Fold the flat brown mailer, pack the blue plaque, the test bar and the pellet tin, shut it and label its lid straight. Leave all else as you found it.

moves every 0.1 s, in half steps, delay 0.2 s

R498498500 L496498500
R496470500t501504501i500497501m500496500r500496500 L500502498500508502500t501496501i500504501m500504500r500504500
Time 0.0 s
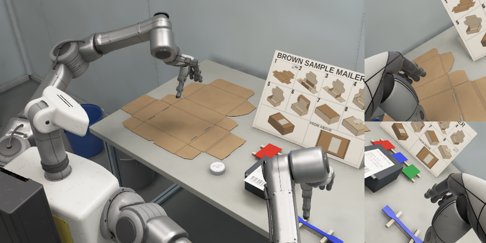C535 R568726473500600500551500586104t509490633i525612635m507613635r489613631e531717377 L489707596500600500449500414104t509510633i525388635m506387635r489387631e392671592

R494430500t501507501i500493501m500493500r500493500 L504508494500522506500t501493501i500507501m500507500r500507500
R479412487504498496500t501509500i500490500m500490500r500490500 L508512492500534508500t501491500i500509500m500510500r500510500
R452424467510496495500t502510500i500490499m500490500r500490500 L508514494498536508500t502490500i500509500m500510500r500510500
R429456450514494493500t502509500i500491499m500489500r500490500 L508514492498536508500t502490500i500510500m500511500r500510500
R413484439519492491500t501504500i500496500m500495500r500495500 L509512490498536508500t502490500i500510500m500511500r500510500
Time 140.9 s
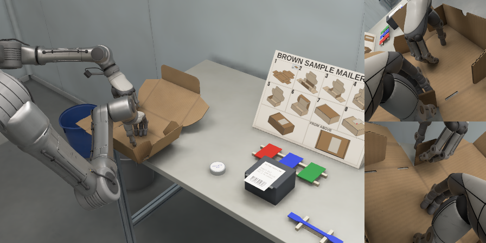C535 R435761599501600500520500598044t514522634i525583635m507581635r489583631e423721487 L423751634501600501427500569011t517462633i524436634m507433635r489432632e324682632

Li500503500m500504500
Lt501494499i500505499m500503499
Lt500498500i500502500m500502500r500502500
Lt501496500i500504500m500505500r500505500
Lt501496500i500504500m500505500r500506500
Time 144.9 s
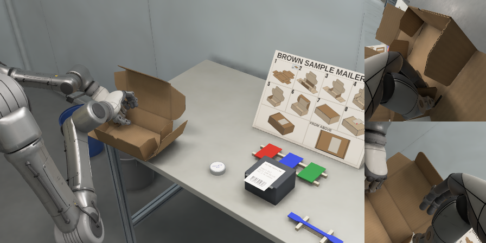C535 R438716573538583541510452587043t514521634i525580636m506581636r489581631e418724451 L416757626529591530428500569000t518455633i522442635m506443634r489445631e299695626

R591478439496502504500 Lt499471486i498518492
R595488445496500504500 Lt499471486i497516493
R597496449496500504500 Lt499471486
R586500457 Lt499471486
R552502473498502502500 Lt499471486
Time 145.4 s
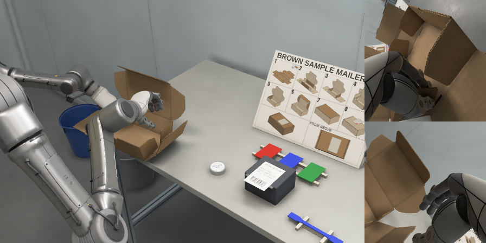C535 R461710557535586538512456589043t514521634i525580636m506581636r489581631e436709434 L416757627529591531427500569000t518456634i527442635m506443634r489445631e299695626

Lt499471486m500506498
Lt499471486
R496498502500500498500 Lt499471486
Lt499471486
Lt498471486
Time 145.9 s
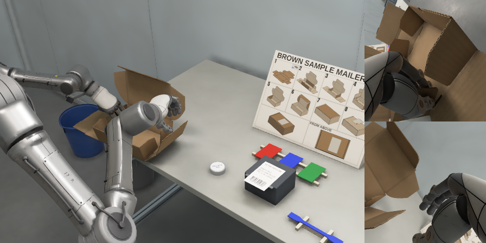C535 R473710551533587536513458590043t514521634i525580636m506581636r489581631e442700426 L416757626529591531427500569000t518456634i527442635m506443635r489445631e299695626

Lt499471486
R502504498498500500500 Lt499471486
R512514497494500500500e500504508 Lt499471486i495517492
R526528493488498501500e497512514 Lt498471486r500502499
R537542490484494503500e493518520 Lt499471486
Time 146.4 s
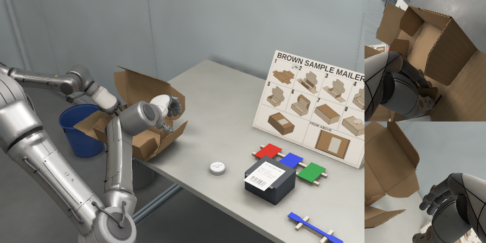C535 R474711550534587535513459590043t514521634i525580636m506581636r489581631e442700426 L416757626529591531427500569000t518456634i527442635m506443635r489445631e299695626

R543556486482492503500e491522522 Lt499470486i494516493r500501500
R545564482480488505500e489524527 Lt499470486m500505498
R541570480481482509500e486528531 Lt499470486
R531572482485474513500e482530535 Lt499470486i494517492r500502499
R519572485493468516500e480532539 Lt499470486
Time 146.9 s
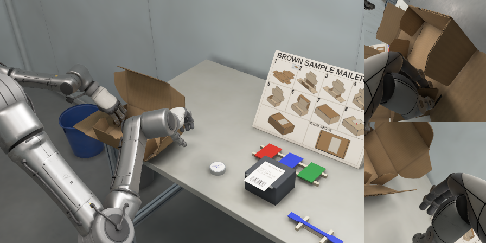C535 R484725547528593524506473596043t514521634i525580636m506581636r489581631e440705431 L416757626529591531427500569000t517456634i528443635m507444635r489445631e299695626

R509564490503464516500e480532541 Lt499470486
R496554498515460515500e478532543 Lt499470486
R486538505527460513500e478530545 Lt499470486
R479520513540462510500e478526543 Lt499470485
R477504519548466507500e478524543 Lt499470485
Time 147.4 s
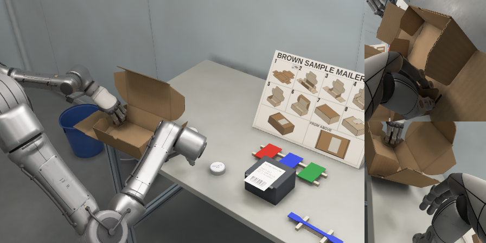C535 R486742545507594533480469593043t514521634i525580636m506581636r489581631e434713440 L416757626529591531427500569000t517457634i529443635m507444635r489445631e299695626

R479488519556472501500e480522541 Lt500470485
R485476519558482499500 Lt500470486m499504498
R491468516558490497500 Lt500470486
R497466512552496495500e486512529 Lt500469486i492517492r500501500
R500470506544500494500e491508524 Lt500469485
